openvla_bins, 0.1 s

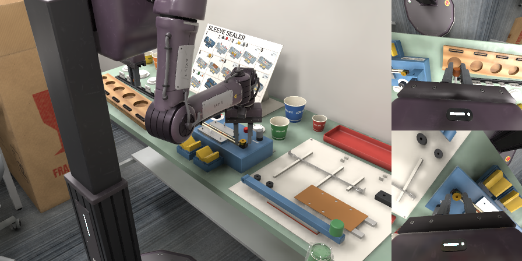R 150 28 1272, 6 85 52, -100 2 8, 29. L -222 -178 1474, 6 85 52, -64 -37 68, 17. Base. Camera 779, -6 -85 -52

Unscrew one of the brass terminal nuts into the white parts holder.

128 129 128 128 128 128 67 128 127 127 128 128 128 0 128 128 128
